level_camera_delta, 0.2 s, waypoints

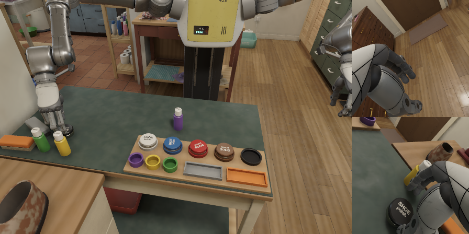R -403 524 610, 1 100 -3, 29 -3 -96, 70, tips 12 8 134, 26 94 136, 7 94 135, -11 43 71. L 552 454 614, 0 100 0, -6 0 100, 42, tips 14 -21 135, 25 -80 135, 7 -80 135, -12 -81 131. Base. Camera 1376, 0 63 78, 100 0 0

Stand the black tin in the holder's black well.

R498516500500500501501t500500500i500500500m500500500r500500500 L500500500500500500501t500500500i500501500m500500500r500499500 B500500500
